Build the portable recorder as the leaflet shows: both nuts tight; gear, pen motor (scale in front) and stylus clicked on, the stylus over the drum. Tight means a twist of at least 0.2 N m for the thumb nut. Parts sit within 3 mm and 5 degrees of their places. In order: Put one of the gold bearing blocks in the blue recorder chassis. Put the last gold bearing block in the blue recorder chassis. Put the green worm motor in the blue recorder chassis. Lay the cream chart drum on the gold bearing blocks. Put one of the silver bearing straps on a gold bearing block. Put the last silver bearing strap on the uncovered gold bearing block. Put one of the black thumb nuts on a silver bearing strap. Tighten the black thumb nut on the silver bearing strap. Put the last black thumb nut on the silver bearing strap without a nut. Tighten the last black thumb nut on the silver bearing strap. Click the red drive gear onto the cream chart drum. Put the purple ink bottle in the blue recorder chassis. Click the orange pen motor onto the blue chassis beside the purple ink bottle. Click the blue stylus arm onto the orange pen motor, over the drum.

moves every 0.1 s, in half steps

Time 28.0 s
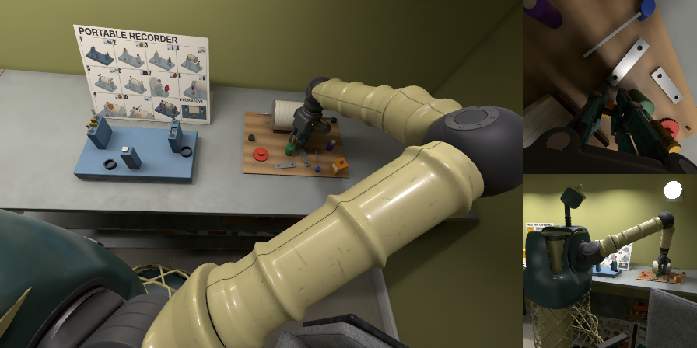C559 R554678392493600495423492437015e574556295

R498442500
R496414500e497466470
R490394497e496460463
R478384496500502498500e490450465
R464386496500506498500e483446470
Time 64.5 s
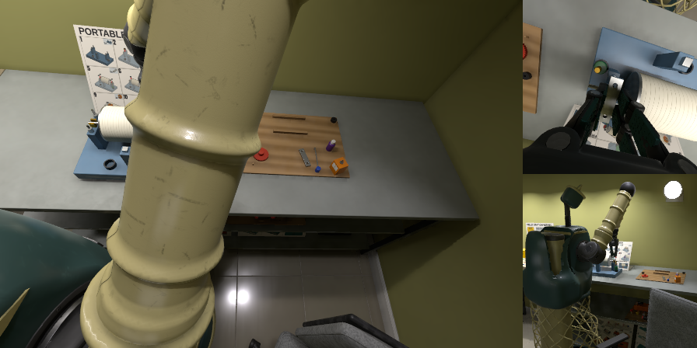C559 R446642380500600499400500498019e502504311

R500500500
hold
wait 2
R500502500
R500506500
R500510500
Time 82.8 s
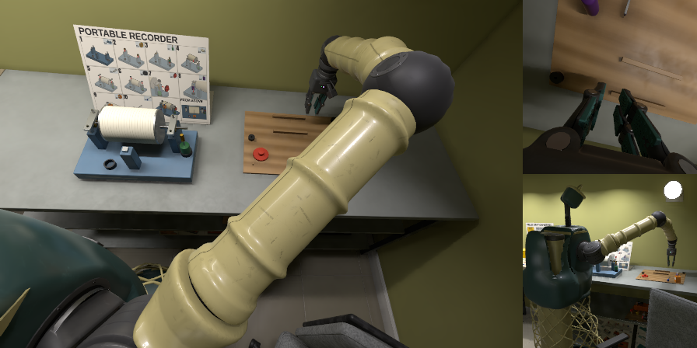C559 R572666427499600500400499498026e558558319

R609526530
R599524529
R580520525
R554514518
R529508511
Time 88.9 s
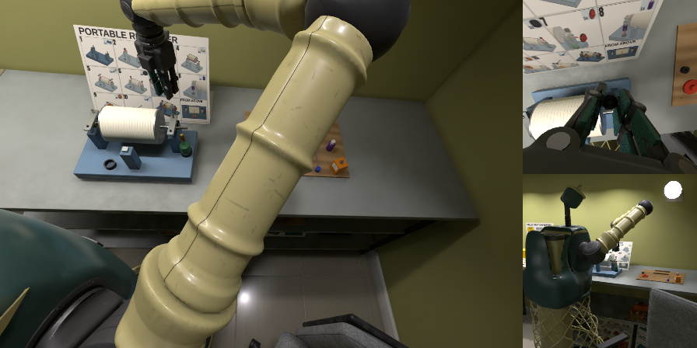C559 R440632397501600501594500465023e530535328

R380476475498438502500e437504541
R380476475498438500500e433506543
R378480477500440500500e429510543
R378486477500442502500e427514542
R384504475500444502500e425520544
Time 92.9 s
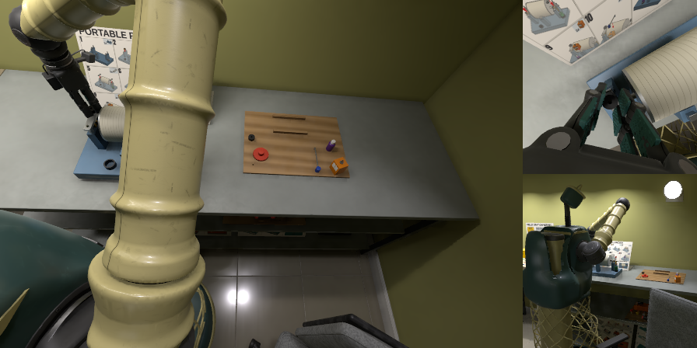C559 R386646386500600500561500421023e482530342

R500504500500618498500
R500504498500618498500
R500504498500618498500e430448456
R500504498500620498500
R500504498500612498500
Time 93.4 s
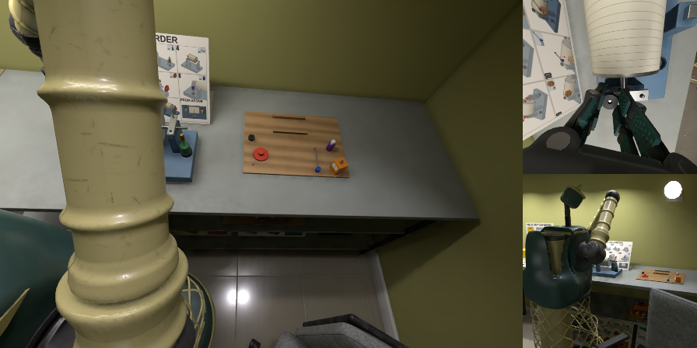C559 R386646386499600500457500410023e465516330

R500504498500602498500
R500504498498594498500e458482477
R500504498498592500500e479494492
R502504500500592500500e490498497
R500504498500592500500e496502500
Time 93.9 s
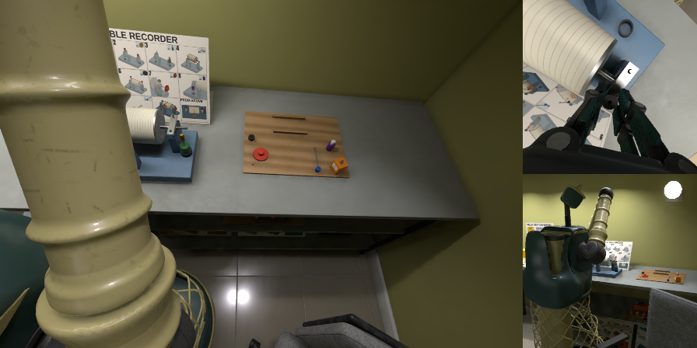C559 R386646386500600500403500476023e454511324

R500504500498592500500e500502502
R500504500498590500500e498502502
R500504498500592500500e502502504
R500504498500592500500e504502504
R500504500500590500500e502504504
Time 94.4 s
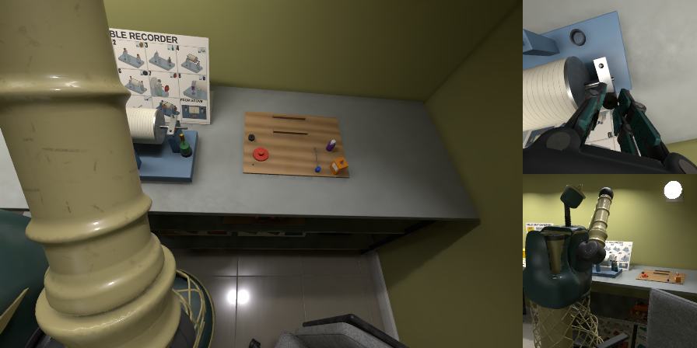C559 R386646386500600500418500558023e454511324

R500504500500592500500e502504502
R500504500500592500500e502502502
R500504500500592500500e500500502
R500504500500590500500e500500502
R500504500500584500500e496500500
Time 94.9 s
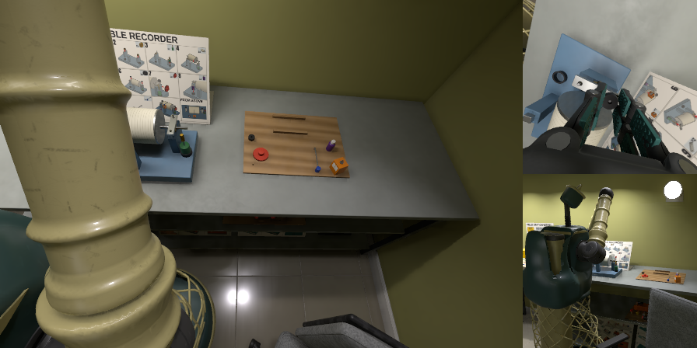C559 R386646386500600500481500598022e454511324

R500504500500556500500
hold
hold
hold
R500500500500500500500
hold
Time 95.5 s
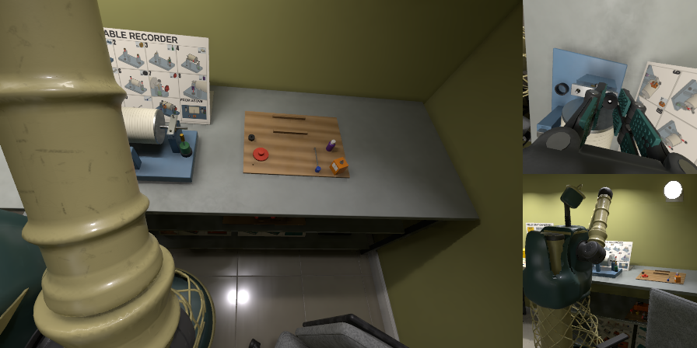C559 R386646386500600500506500600022e453510324

hold
hold
R500502500500452500514
R500502500500404500510e568532542
R502502500498388502500
R502500500498386502500e579546549
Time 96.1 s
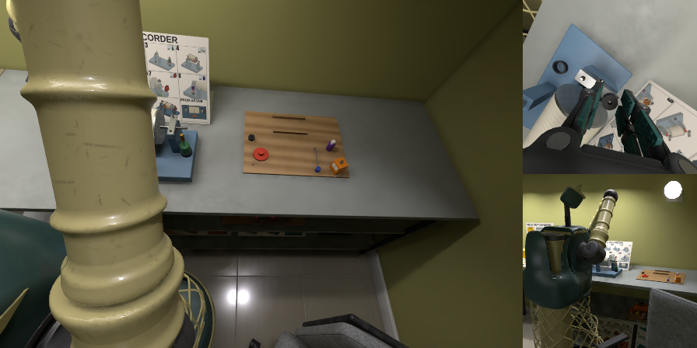C559 R386647386500600500461500592033e464516330

R498498498500388500500e571548546
R496498498502388500500
R500500500500388500500e560554541
R502502500500386500500
R500502500500386500500e550560536
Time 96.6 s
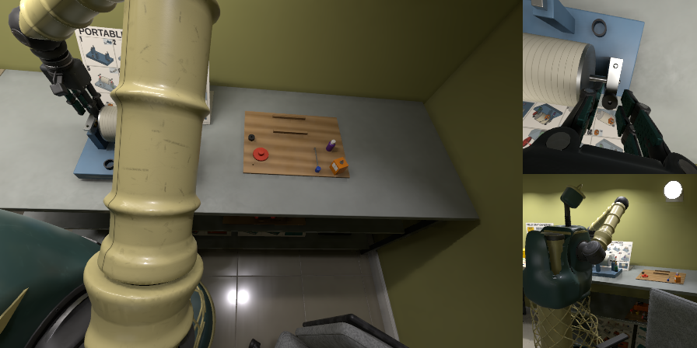C559 R386646385500600500400500501033e481529341

R498500500500388500500
R500500500500388500500e541558531
R500500500500388500500e537556530
R500502500500390500500e531554526
R500502500500392500500e526550521
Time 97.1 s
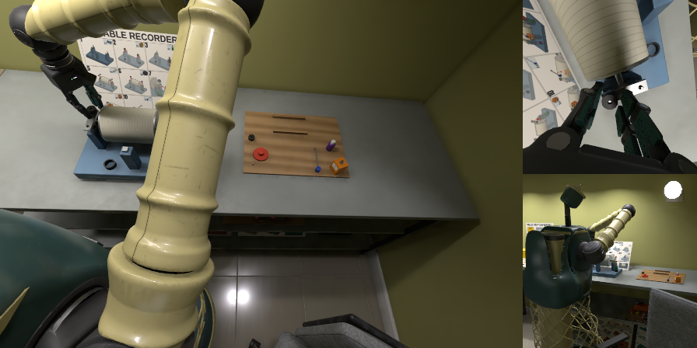C559 R386646386500600500449499414033e492544349

R500500498500392500500e522550520
R500500500500392500500e522546518
R500500500500394500500e518544516
R498500500502394500500e516544516
R498500498502392500500
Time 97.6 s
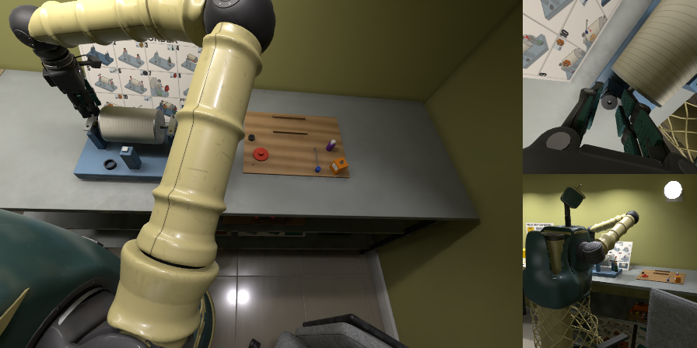C559 R386646386500600500546500411033e498557354

R500502498500392500500e513542513
R500500500500392500500e513546513
R500502500500392500500
R500500500500394500500e509534509
R498500498500396500500e509536509
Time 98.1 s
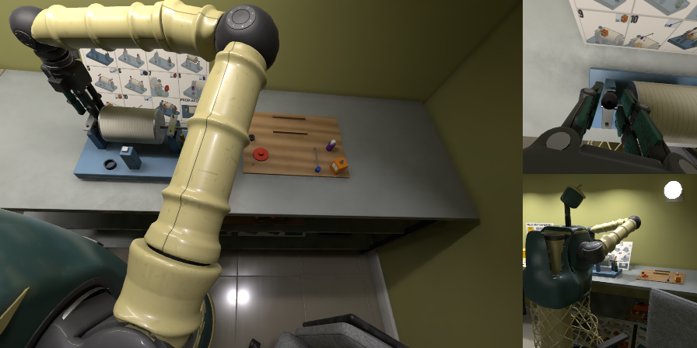C559 R386646386500600500600500491033e501567357

R500500500500398500500e507534509
R500500500500396500500e507530507
R500500500500406500500
R498500500500444500500e500516504
hold
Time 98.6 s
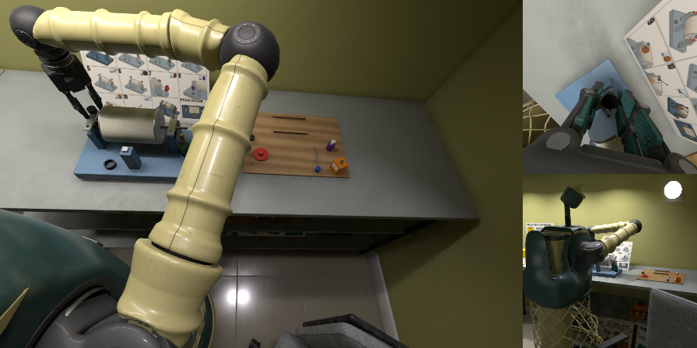C559 R386646386500600500574500567033e503574359

hold
hold
hold
R500500498500508500468
R500500498500542500500e498488498
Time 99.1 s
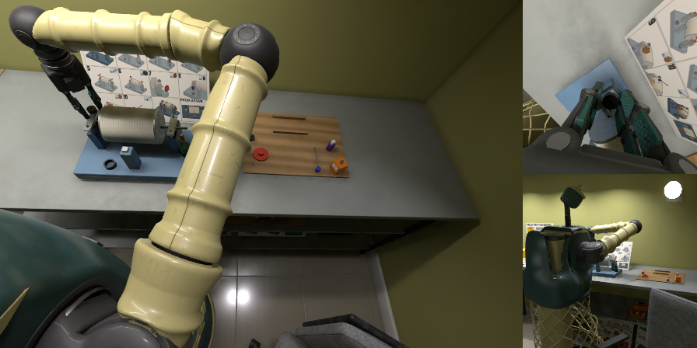C559 R386646385500600500578500563025e502574359

R500500500500580500500e494478495
R500500498500598500500e493472493
R500500498500602498500e491468493
R500500500500606498500e489466493
R500500500500606500500
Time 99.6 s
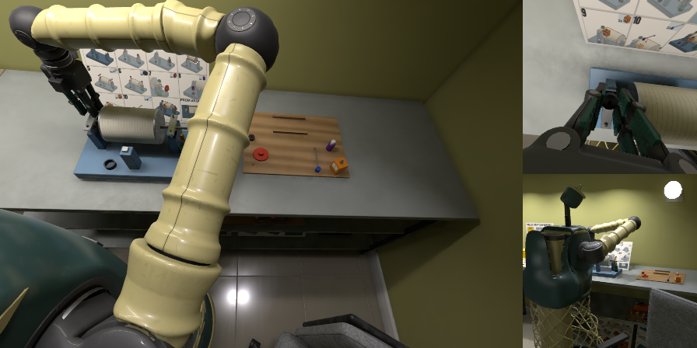C559 R386647386500600500597500475022e501567357

R500500500500606500500e489466491
R500500500500608498500
R500500500500608500500e485462488
R500500500500608498500
R500500500498608498500e481460488
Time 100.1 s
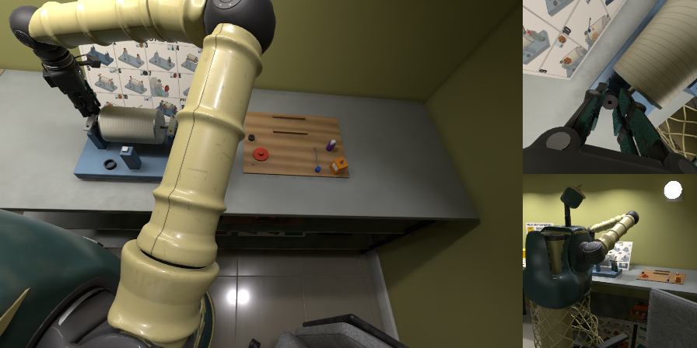C559 R386647386500600500531500405022e497556354

R500500498500608500500
R500500498500606500500e480456484
R500500500498608498500
R500500500498608498500e474454481
R500500498498610500500
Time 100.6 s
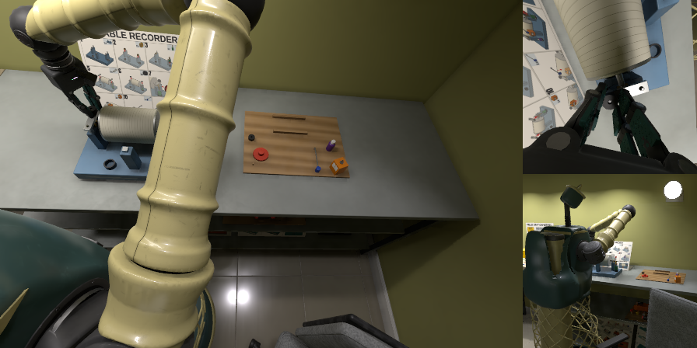C559 R386647386499600500436499423022e492544349

R500500498498612500500e466448476
R500500498498612498500e463448474
R500500498498612498500
R500500498500612500500e453446469
R500500498500614498500
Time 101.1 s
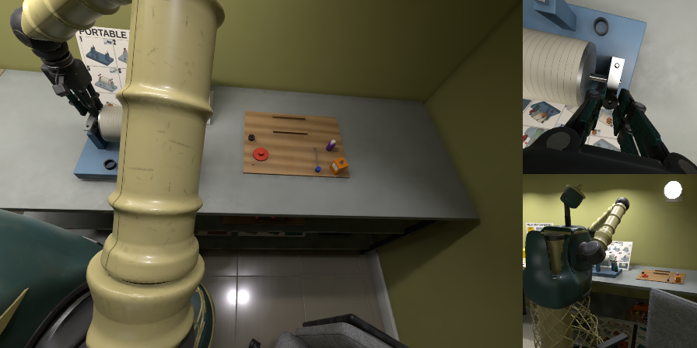C559 R386647386499600500402499518022e481529341

R500500498498612500500e444448464
R500500498500612500500e440450461
R500500498500614498500
R500500498498614498500e426454456
R500500498500612498500
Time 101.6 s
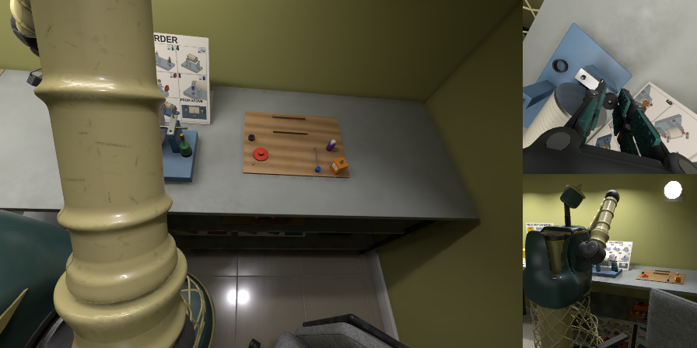C559 R386647386499600500468500595022e464516330

R500500500500600498500e428466458
R500500500500560498500
R500500500500520498500
hold
hold
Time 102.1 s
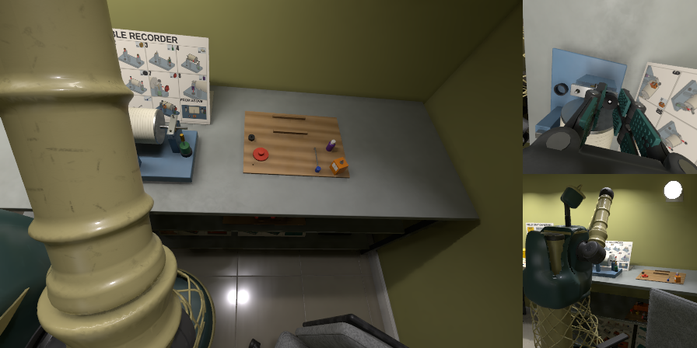C559 R386647386499600501505499600022e455511324

R500500500500452500515
R500500500500406500511e564532541
R500498500500388498500e575542548
R500498500500386498500
R498498498500386500500e568550544
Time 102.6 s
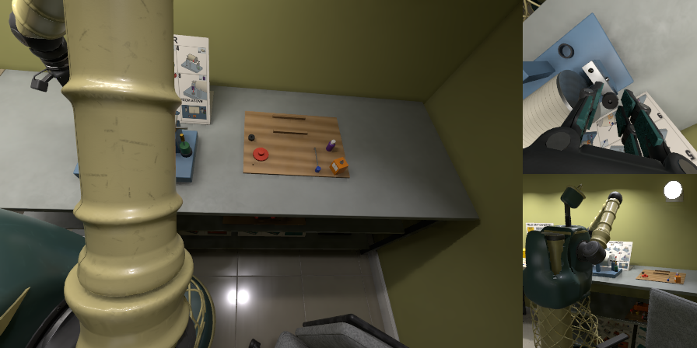C559 R386646386500600500427500568033e469519333

R498500498500388500500e566554543
R502500500500388500500
R500500502500388500500e552556536
R498500500500386500500e550560536
R498502500500388500500e545558533
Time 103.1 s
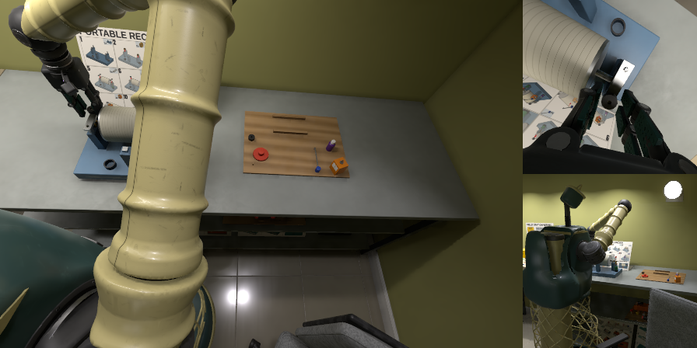C559 R386646386499600500405500470033e485534344

R500500500500388500500e539556528
R500502498500388500500e533554526
R500500500500392500500e530552523
R498500500500392500500e526550523
R498502500500392500500e522548520
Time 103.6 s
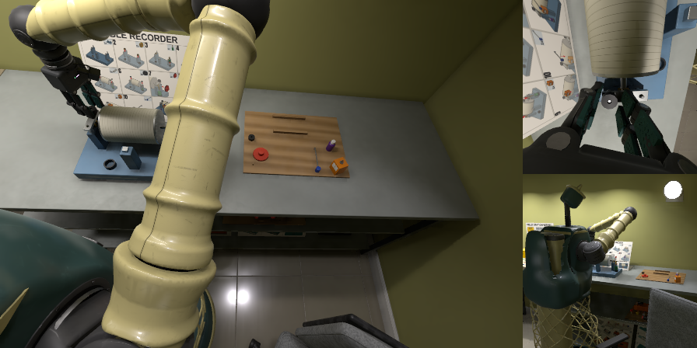C559 R386646385500600500478499402033e494548351

R500500500502394500500e520546516
R500500498502394500500
R500500498500394500500e517542514
R498500500500394500500e514544516
R500502500500394500500e513542513
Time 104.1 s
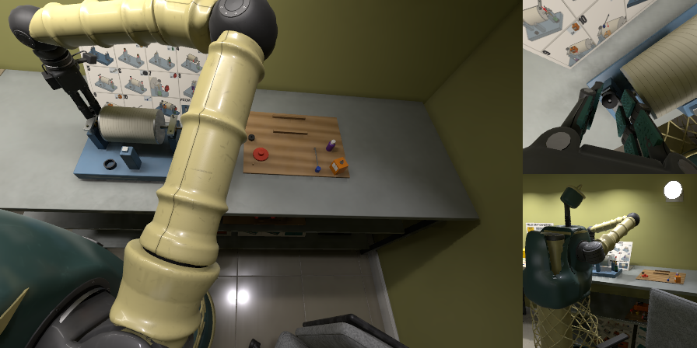C559 R386646385500600500570500429033e499560355

R500500500500394500500e511538511
R500500500500396500500e509538511
R500502500500396500500e507538511
R498500500502398500500e505532509
R500500500500396500500e507530507
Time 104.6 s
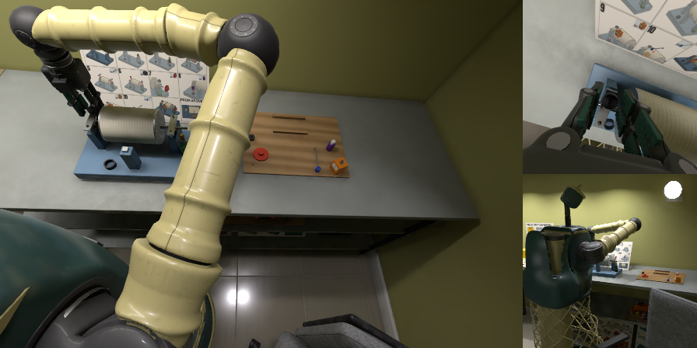C559 R386646386500600500598500518033e502570358

R500500500500396500500e505530507
R500502500500404500500
R498500500500442500500e502516504
R498498498500480500500
R500500498
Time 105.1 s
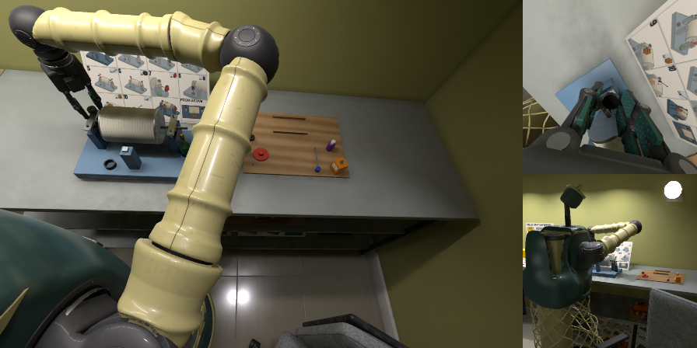C559 R386646385500600500574500567033e503575359

hold
hold
hold
R500500500500542500467e496488498
R500500500500584500500e494476495
R498500500500600500500e495470493
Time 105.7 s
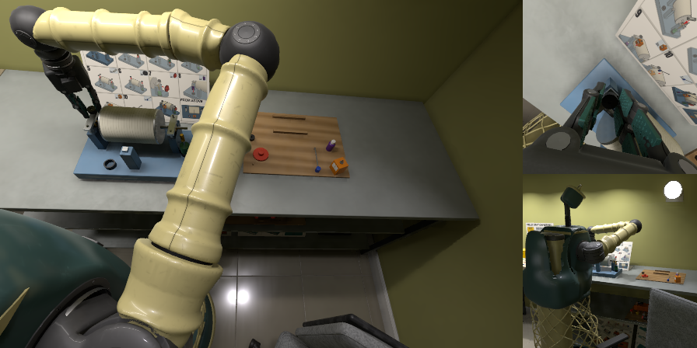C559 R386647386500600500591500542023e502573358

R498500500500604500500e493470493
R500500498500606498500e489468493
R500498498500606498500
R500498498500606500500e489464491
R500498498500606500500
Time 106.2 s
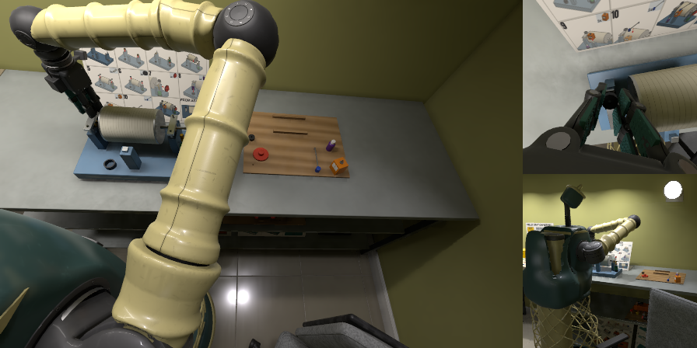C559 R386647386500600500585500448022e500564356

R500498498500608500500e485462488
R500498498500608500500
R500498498498608500500e483462488
R500498498498608500500
R500498498498608500500e477456485
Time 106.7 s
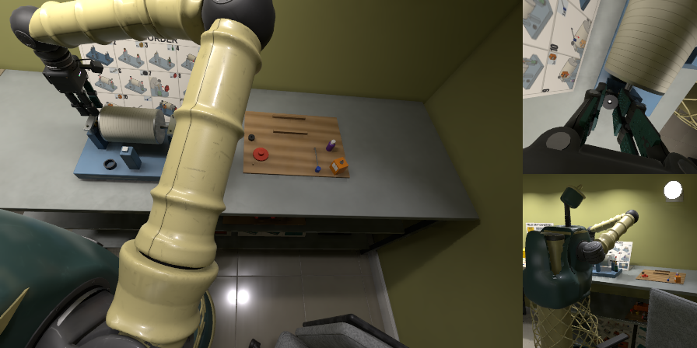C559 R386647386499600500501500400022e496552352

R500500498498608498500e476456483
R500500498498608498500e472454481
R500500498498608498500e470450479
R500500498498610500500e466448476
R500500498498612500500e463446474
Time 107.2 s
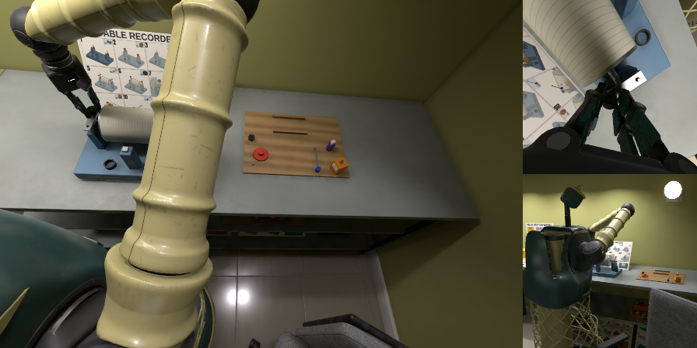C559 R386647386499600500415499447022e489539347

R500500498498614500500e459446471
R500500498498614500500e455446469
R500500498498612500500e449446466
R500498498498612498500e444446464
R500500498500614498500e440446461
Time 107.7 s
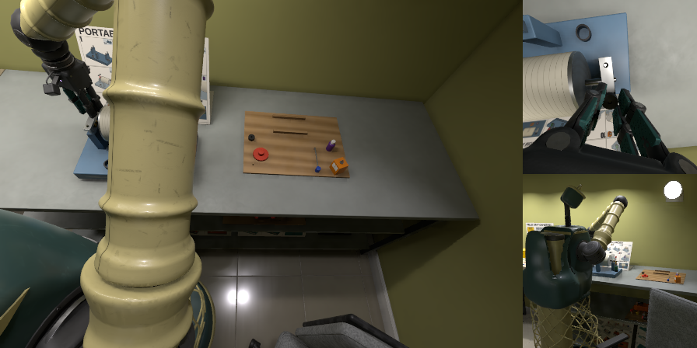C559 R386647386499600500412499548022e476525338

R498500498500612498500
R498500498500614498500e427450454
R498500498498612498500
R498500498498600498500
R498500498500562498500e455478473
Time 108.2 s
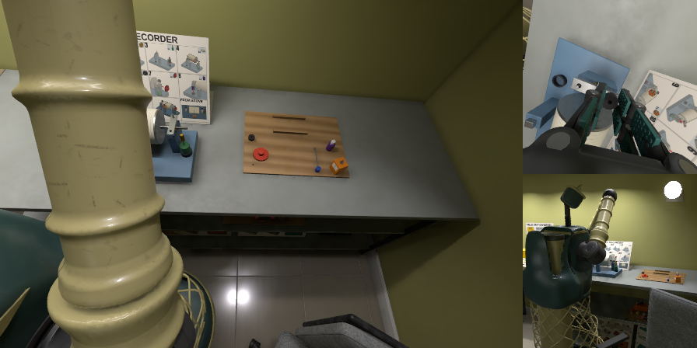C559 R386647386499600500495500600022e458512326

hold
hold
R500500498500492500515
R500498498500452500511
R500498498500410500500e560530539
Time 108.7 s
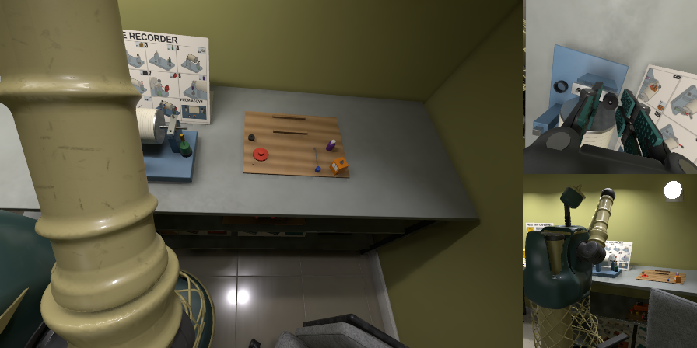C559 R386647385500600501491499600037e459513327

R502498502500390500500
R502500502500386500500e571548546
R498500500500386500500
R498498500500388500500e564556541
R500498500500388500500e560558541
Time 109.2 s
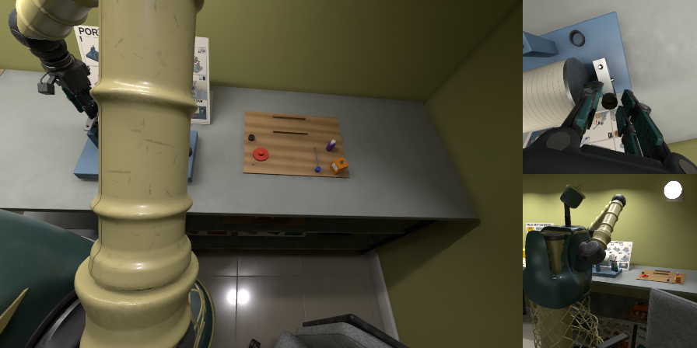C559 R386646385500600500409500542033e477525339

R500500500500386500500e552558538
R500502500500388500500e545556533
R498502498500386498500e541558531
R498500500500388500500
R500500500500388500500e533554526
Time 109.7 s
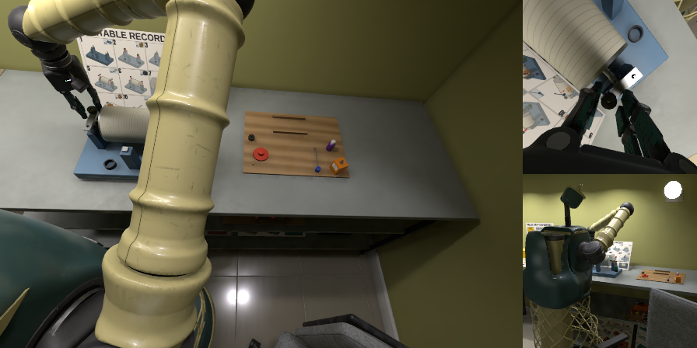C559 R386646385500600500419500441033e489540347

R500500500500392500500e532552524
R498500498500392500500e526552523
R498500500500392500500
R500502500500392500500e520546516
R500502500500394500500e520546516
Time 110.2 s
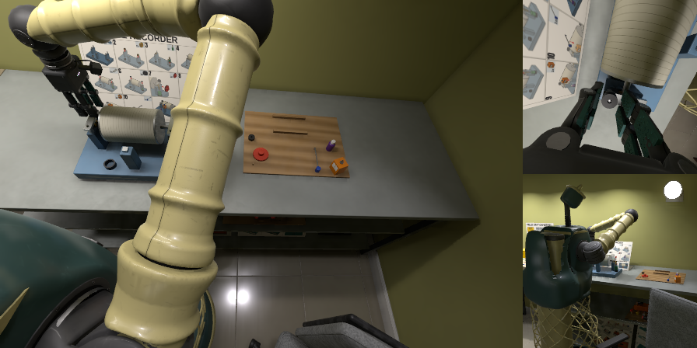C559 R386646385500600500508500400033e496554353

R500502500500394500500e516546516
R500500500500394500500e515538512
R498500498500394500500e513538511
R500500500502394500500e511538511
R500500500502394500500e511536509
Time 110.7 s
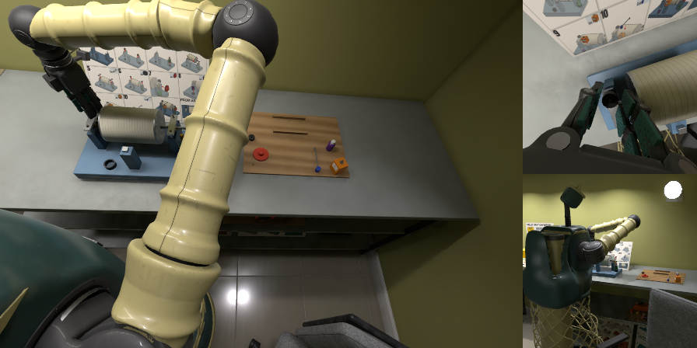C559 R386646385500600500588500453033e500565356

R500500500500396500500
R498500498500398500500e505532509
R498500500500398500500e505534509
R500500500500398500500e503534508
R500500500500406500500
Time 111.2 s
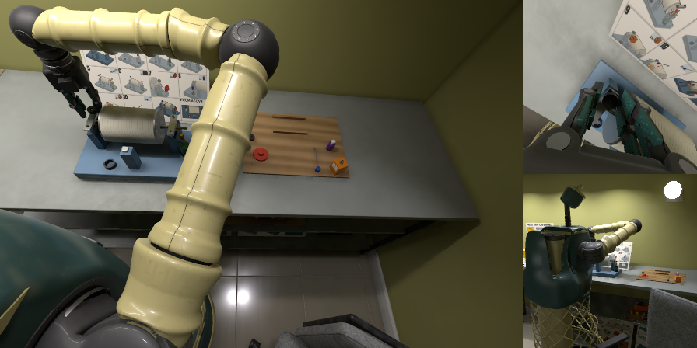C559 R386646385500600500589500546033e502574359

R498500500500440500500
Re500508502
hold
hold
R500500498500542500467e498488498
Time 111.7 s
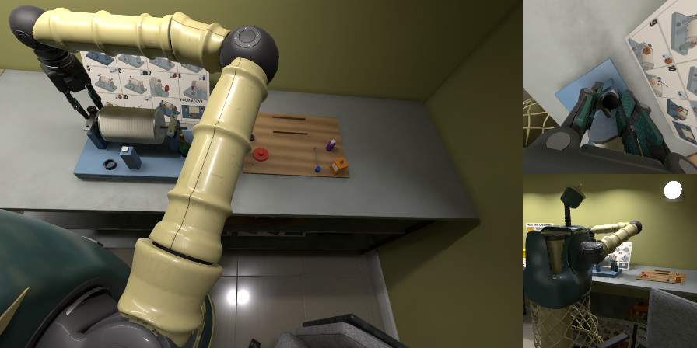C559 R386646386500600500574500567033e503576359

R500500498500586500500e494476495
R500498500500602500500e495470493
R500500498500602500500e493470493
R500498498500604500500e489468493
R500498498500606500500e491466491
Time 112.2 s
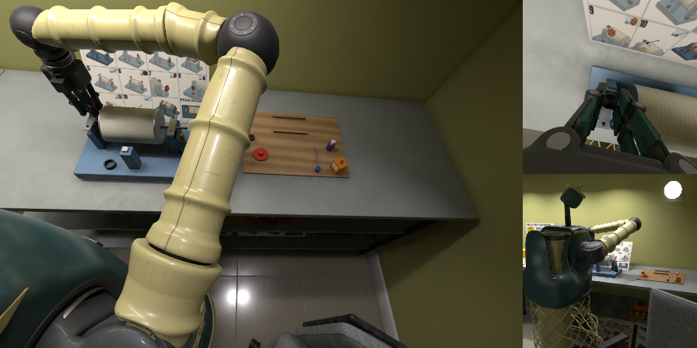C559 R386647386500600500600500495022e501568357

R500498498498606500500e489466491
R500498498498608500500e487464491
R500500498500608498500e485462490
R500500498500608498500
R500500498498608498500e483458486
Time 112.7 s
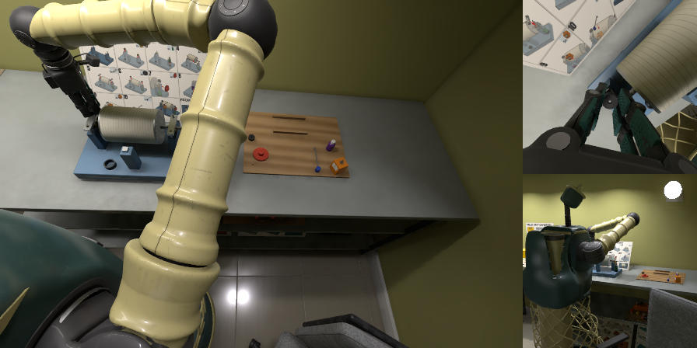C559 R386647386500600500540500408022e498558354

R500500498498606500500
R500500498498606500500e479458486
R500500498498608498500e477456485
R500500498498608498500
R500500498498610500500e472450479
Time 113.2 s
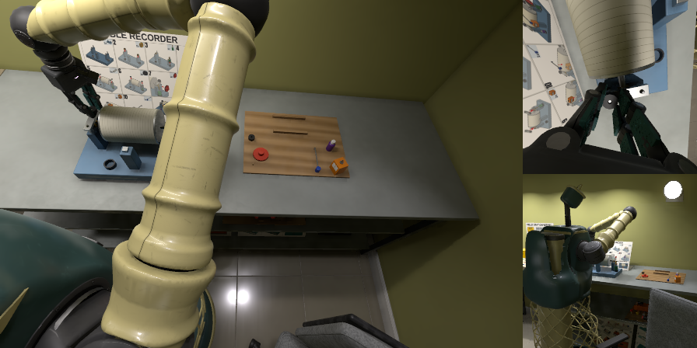C559 R386647386499600500444499417022e493545350

R500500498498612500500e470454479
R500500498498614500500e465448474
R498500498498614500500e459446471
R498500498498614498500e455444469
R498500498498612498500
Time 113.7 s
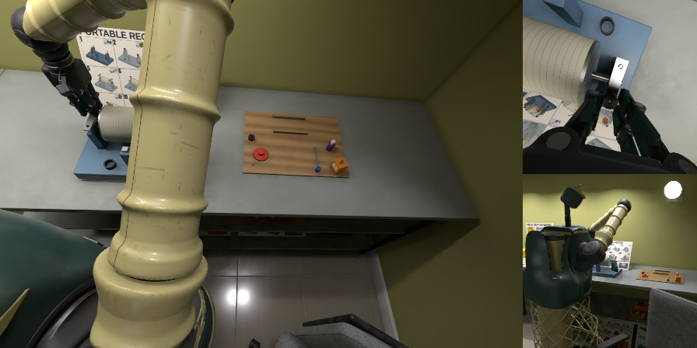C559 R386647386499600500400499508022e483531343

R498500498498612498500e446444464
R498500498500612498500
R498500498500612498500e434448459
R498500498500612498500
R498500498498612498500e424454456
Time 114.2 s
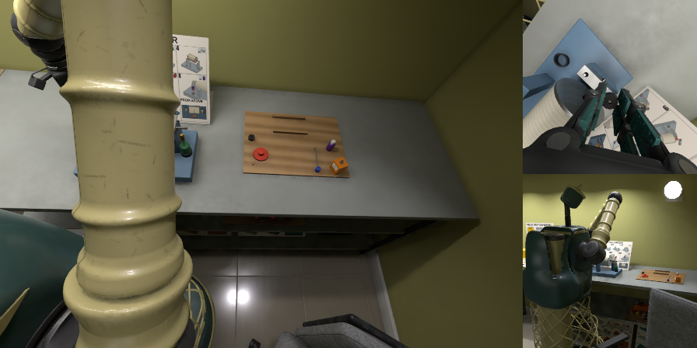C559 R386647386499600500458499591022e467517332

R498500498498602498500
R498500498500562498500e456480475
hold
hold
hold
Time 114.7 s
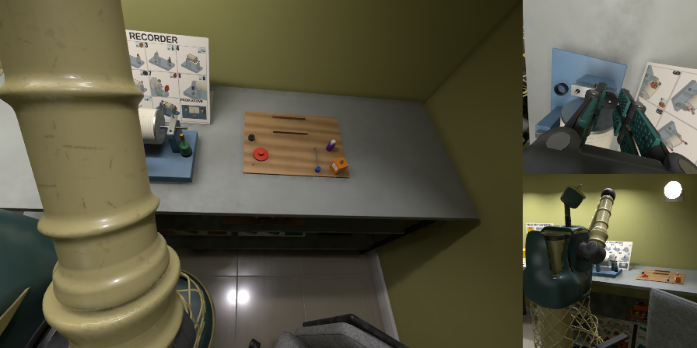C559 R386647386500600501505500600022e457512326

hold
R498500500500500500500
hold
hold
hold
R500500500
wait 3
R500500498498450500514
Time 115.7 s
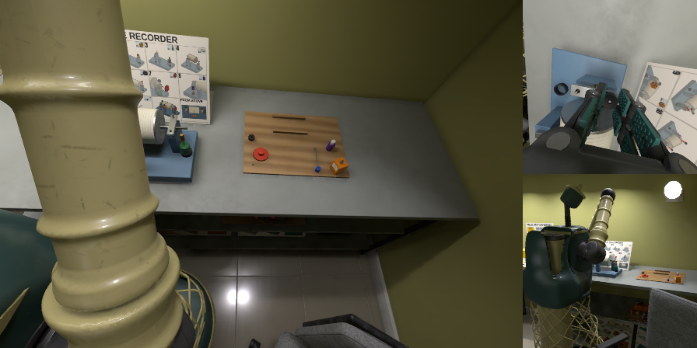C559 R386647386500600501501499600022e457512326

R500498498498402500511e566536541
R500498500500384500500e579548549
R502500502500384500500
R500500500500384500500e568554544
R498500500500386500500e564556541
